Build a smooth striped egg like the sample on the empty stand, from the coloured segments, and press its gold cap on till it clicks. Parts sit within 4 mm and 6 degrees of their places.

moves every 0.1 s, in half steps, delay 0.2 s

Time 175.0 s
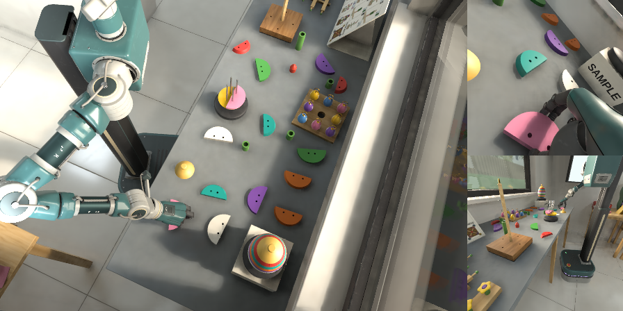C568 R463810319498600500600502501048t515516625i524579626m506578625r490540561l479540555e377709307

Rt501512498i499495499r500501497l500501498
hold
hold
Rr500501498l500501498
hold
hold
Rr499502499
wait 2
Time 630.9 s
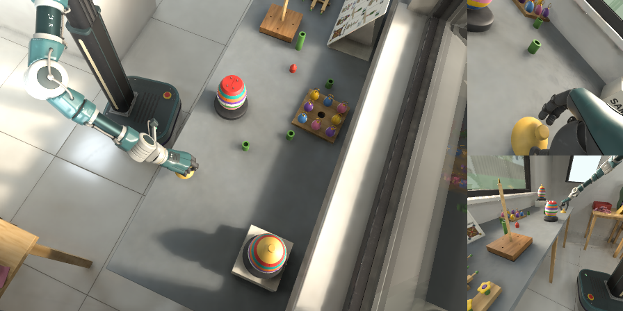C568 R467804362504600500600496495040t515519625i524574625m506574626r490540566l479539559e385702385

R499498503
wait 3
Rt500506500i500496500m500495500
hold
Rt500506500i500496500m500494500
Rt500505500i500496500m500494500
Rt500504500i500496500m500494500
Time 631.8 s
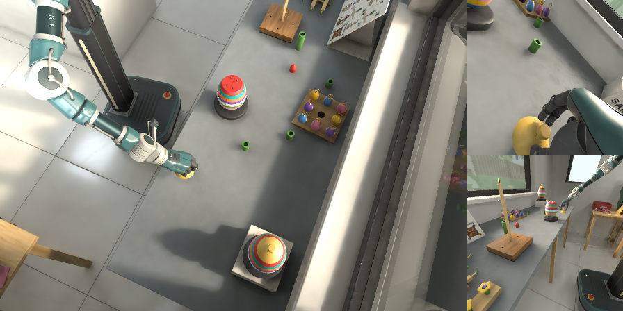C568 R467805362504600500600496495033t515523625i524571625m506570626r490540566l479539559e385703385

Rt500504500i500496500m500494500
Rt500505500i500496500m500494500
Ri500496500m500494500
Rt499505500i500496501m500494500
Rt499500499i500496500m500493499
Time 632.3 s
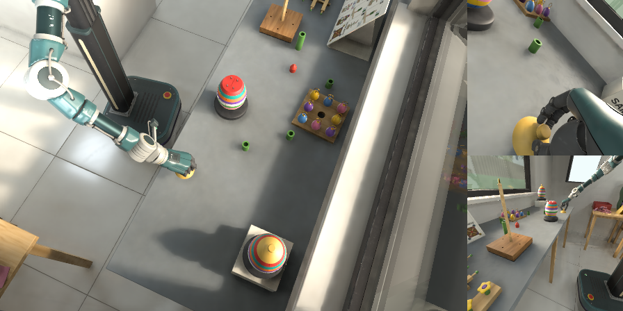C568 R467805362504600500600496495019t516529625i524565625m506562626r490540566l479539559e385703385

Ri500495500m500492499
Rt500500499i500494499m500496498
Ri500495500
Ri500495500
Rt500506499i499499500m499496499
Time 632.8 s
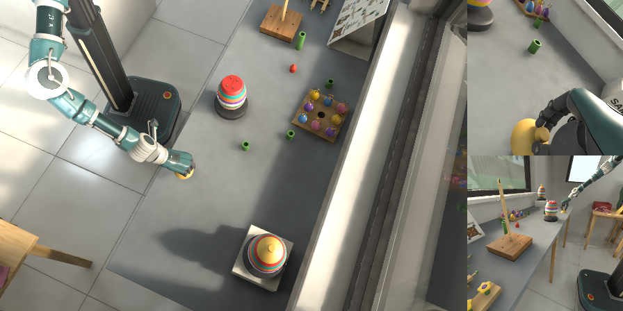C568 R468805362504600500600496495017t515526625i524558625m507558627r490540566l479539559e385703385

Rt501514497i498496498m499492497r500500498l500501499
Rt502521494i498493497m499489496r500500497l500500497
Rt502523493i498492496m499488495l501500497
Ri498491496r500500497l501500497
Rm499487494r500500497l501501498
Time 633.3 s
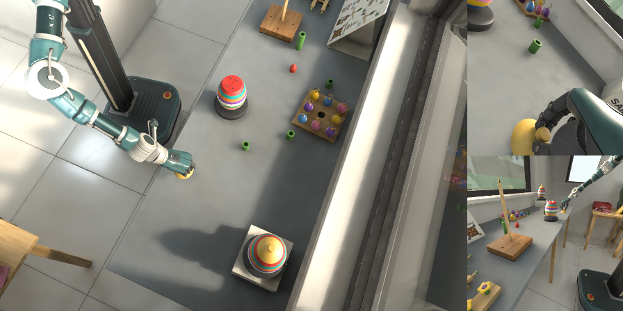C568 R468805362504600500600496495014t515528625i523556625m506558626r490540564l479539558e385703385

Rl500500498
Rr500501497l500500498
hold
Rr500501497l500501498
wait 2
R496486502r500501498l500501499
R496472502
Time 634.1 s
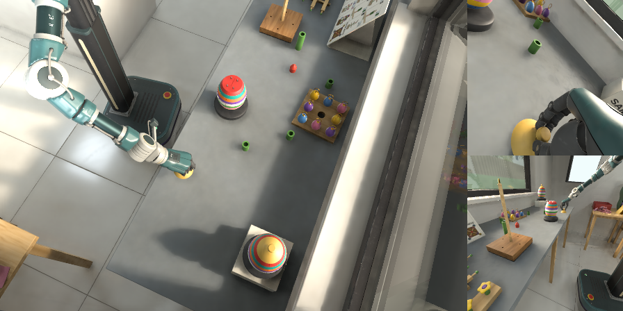C568 R468805362504600500600496495013t514529624i523556625m506557626r490541558l479540552e385703385

R501452502
R503438507
R510426517
R518420529
R524426544
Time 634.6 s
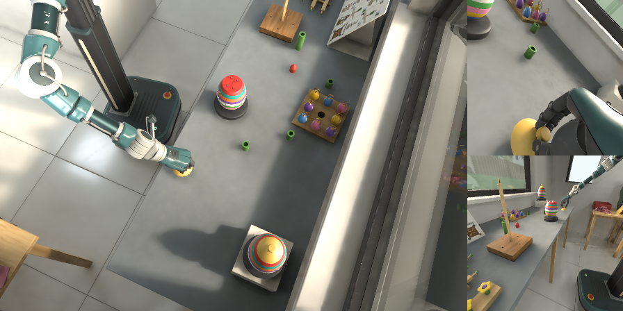C568 R467796362504600500600496495012t515529624i523556625m506557626r490542556l479541551e383694383

R530436557500500500500
R536442565
R538442568
R539444570499500498500
R538448568t500521493m500489495r500501499l500501499
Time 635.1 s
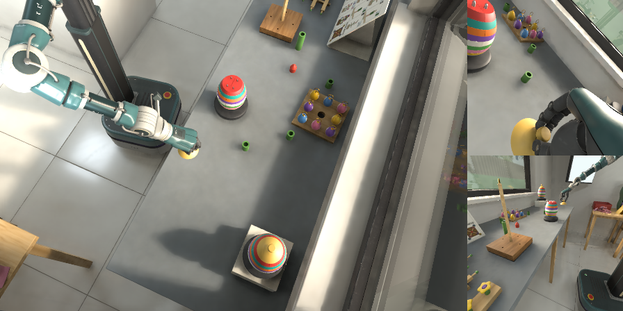C568 R475778373504600499600496495012t515529624i523556625m506557626r490542556l479541551e381683381

R538448568
R540448568
R541452569499500498500e526504499
R543456570
R545464574
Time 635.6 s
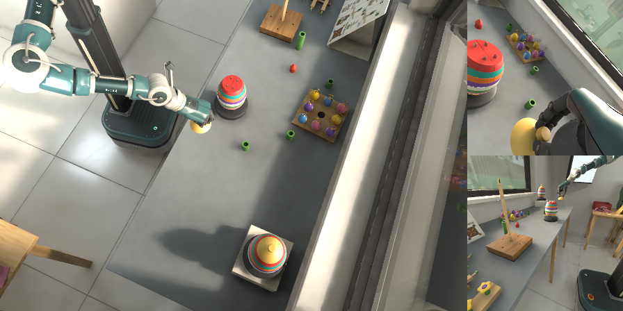C568 R486763391505600499600495495012t514529624i523556625m507557626r490543556l478542550e384684381

R546474578
R547480580
R547486580
R547494580499500498500
R548500577e568528519
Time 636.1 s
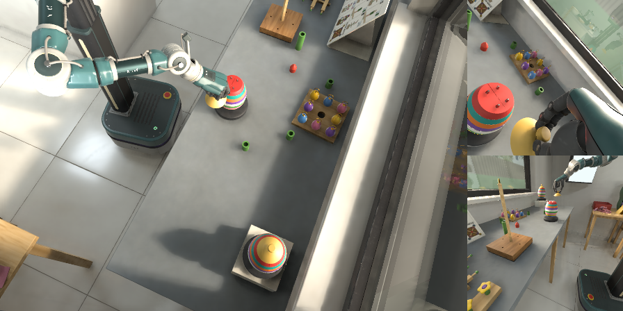C568 R500754412505600498600494495012t514529624i523556625m507557626r490543556l478542550e400691382

R542502569
R532504556
R518514534
R505522515
R499518507
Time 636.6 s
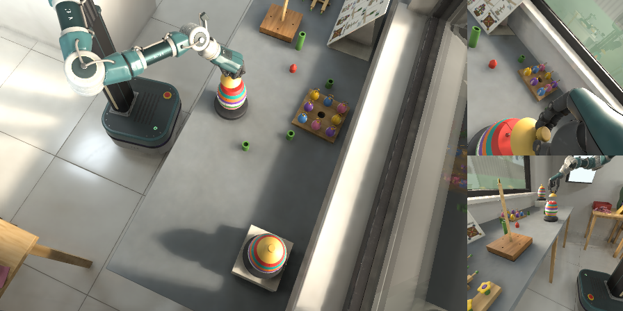C568 R511755429506600498600494495012t514529624i523556625m507557626r490543556l478542550e413697387

R499506503
hold
hold
hold
hold
hold
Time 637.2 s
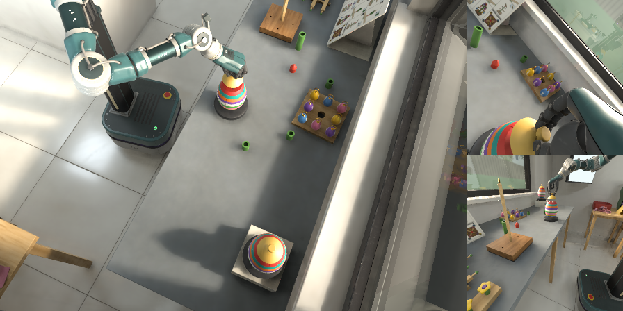C568 R512758431506600498600494495012t514529624i523556625m507557626r490543556l478542550e415699388

R496500502
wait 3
R499500503498500501500
R498504505493500499500
R499506507490500498500
R499508507491500500500
R498508505494500501500
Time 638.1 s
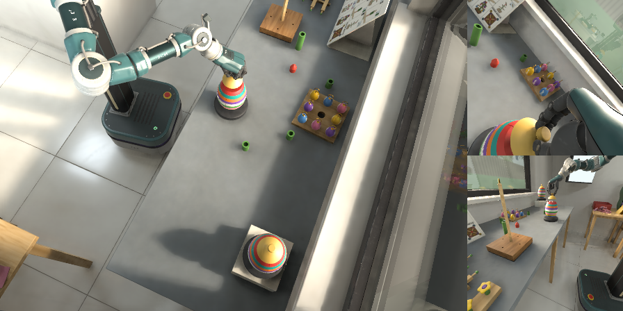C568 R512759430506600496600493495012t514529624i523556625m507557626r490543556l478542550e415700388

R497506503496500500500
R498504501
R499504503
R499504503
R497504503
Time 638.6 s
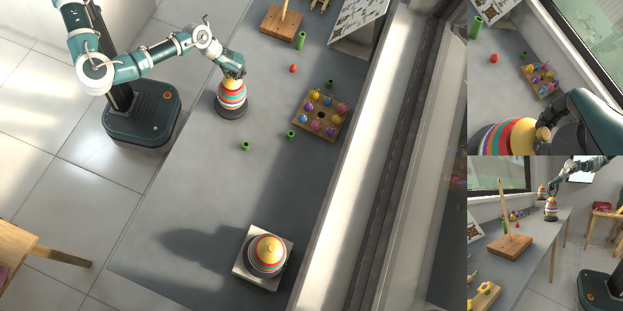C568 R512761431506599491600493495012t514529624i523556625m507557626r490543556l478542550e416701389

R497504503
R499504503
R499504503t502521493i499492497
R499504503
R499504503
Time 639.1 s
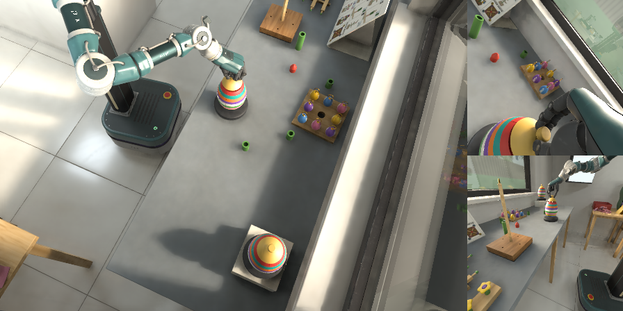C568 R512763431506599491600493495012t514529624i523556625m507557626r490543556l478542550e416702390

R497504503
R497504503
R499504503
R499504503
R499498503
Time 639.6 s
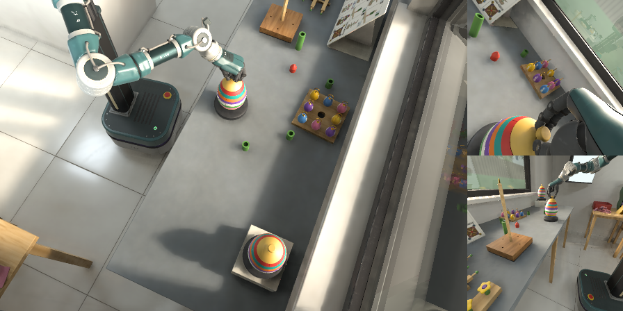C568 R512764431507599491600493495012t515529624i524556625m507557626r490543556l478542550e416703390

hold
hold
hold
hold
hold
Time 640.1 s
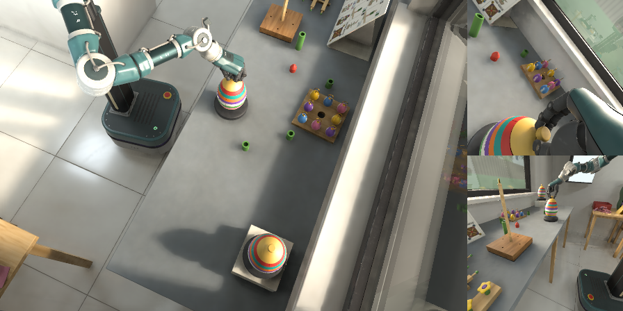C568 R512764431506599491600493495012t514529624i524556625m507557626r490543556l478542550e416703390

R497500503
R497504503
R497510503
R497514503
R499518503
R499520503
R497520503
hold
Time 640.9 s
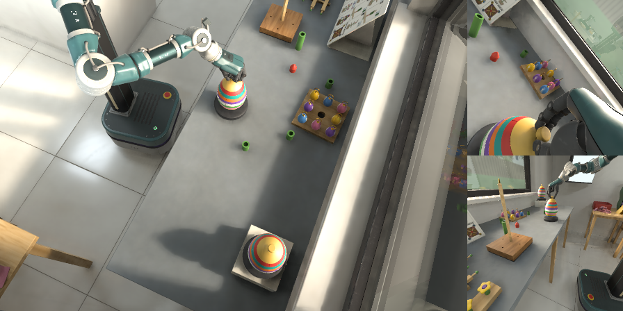C568 R512764431507599491600492495012t514529624i524555625m507557625r490543556l478542550e416703390

R497522503
hold
hold
R497524503
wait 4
R497522503
hold
hold
R497520503
R497518503
R497516503
R497514503
hold
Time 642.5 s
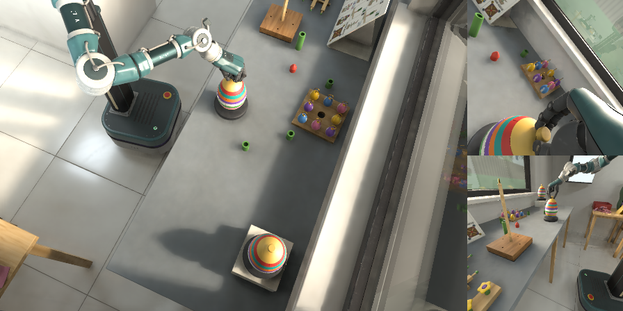C568 R512764431507599491600493495012t514529624i524555625m507557625r490543556l478542550e417703390

R498512505
R497510503
R497508503
hold
R497506503
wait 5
R497504503
R497502503
R498500505
R498498505
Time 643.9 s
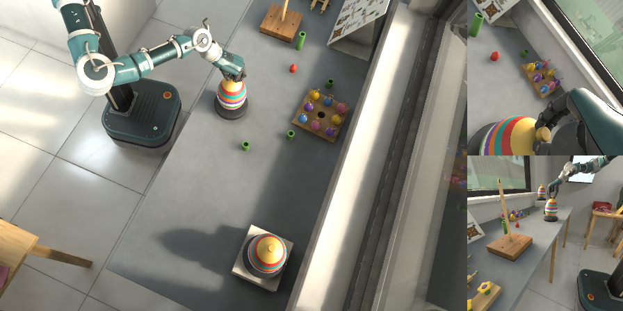C568 R512764431507599491600493495012t514529624i524555625m507557625r490543556l478542550e416703390

R498496505
hold
R498494505
hold
hold
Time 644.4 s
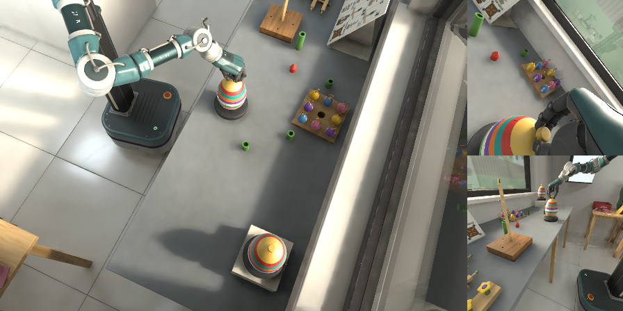C568 R512764431507599491600493495012t514529624i524555625m507557626r490543556l478542550e416703390

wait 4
R498496505t501511498i499496499m499494498
R497498503t500499500i500499500m500499500
Ri500501500m500501500
R499500503t500498500i500501500m500502500
Ri500502499m500502499
R499496503t500498500i500503500m500503500
R499486503t501493500i500511500m500512499r500499504l500498503
R498472501t501488500i500516501m500517499r500499503l500499503
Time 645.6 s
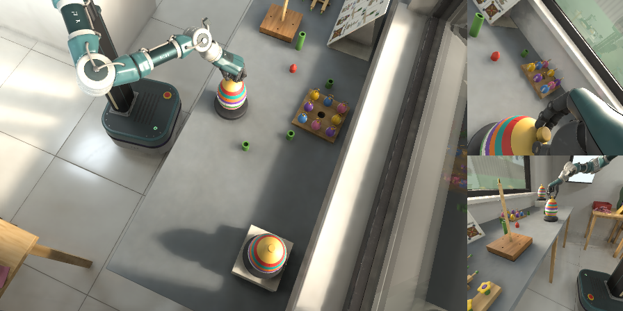C568 R512764431507599491600493495017t514527624i524557625m506559626r490543556l478542550e416703390

R496454502t501485499i500519500m500519499r500498507l501498506
R491444500t500483500i500519500m500517500r500499504l500499504
R467442500t500482500i500519500m500516500l500499502
R441446496t500483500i499517500m500517500r500500502l500500502
R420462493t500483498i499515500m500517500r500499504l500499503
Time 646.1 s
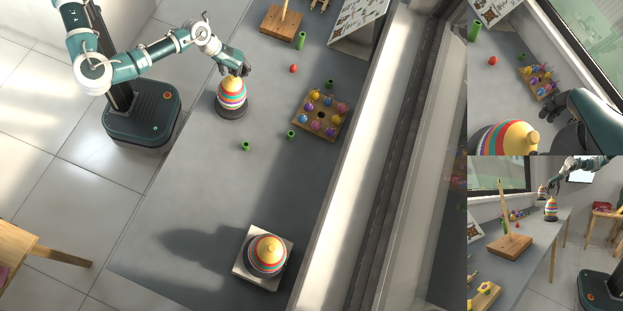C568 R511755431507599491600493495054t515511624i524579625m507581625r490541562l479540556e415700388

R410480491i500514498m500515500
R408490491i500509499r500500502
R411490492i500505499
R422490494t500499500
R435492497
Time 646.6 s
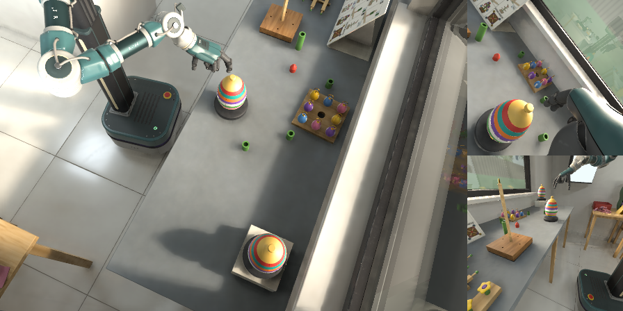C568 R488746428507599491600493495096t515488623i524605624m507606625r490540566l478539559e393688381

R451494498
R464496499
R480498500
hold
hold
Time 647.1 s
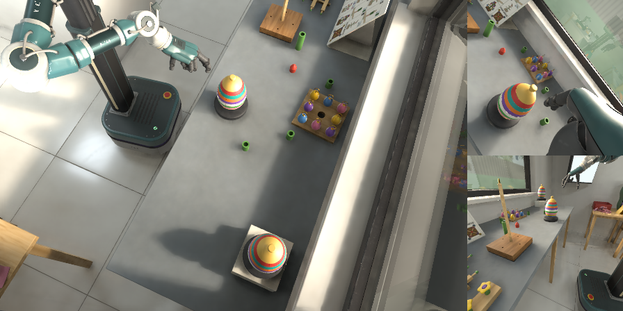C568 R474745426507599491600493495096t515488623i524604625m507606625r490540566l478539559e382681380

hold
R499498503
hold
hold
hold
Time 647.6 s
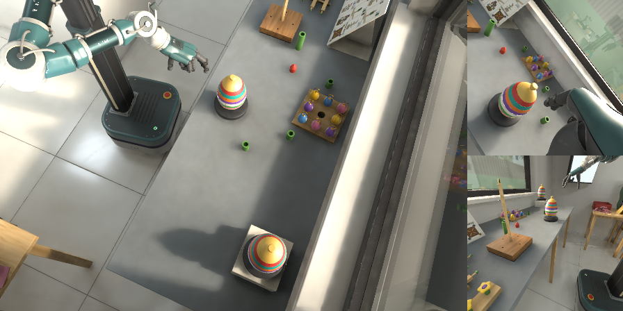C568 R474745426506599491600493495096t515488623i524604625m507606625r490540566l478539559e382681380

hold
hold
hold
hold
hold
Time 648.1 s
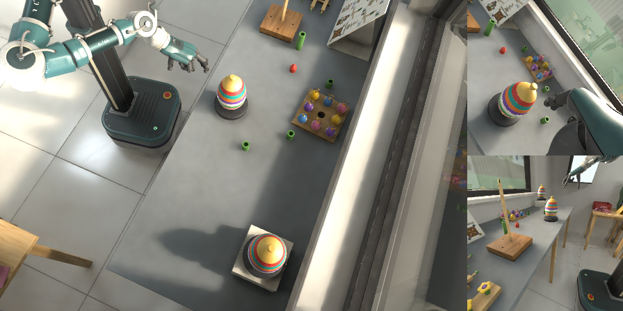C568 R474745426506599491600493495096t515488623i524604625m507606625r490540566l478539559e382681380

hold
hold
hold
hold
hold
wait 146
done
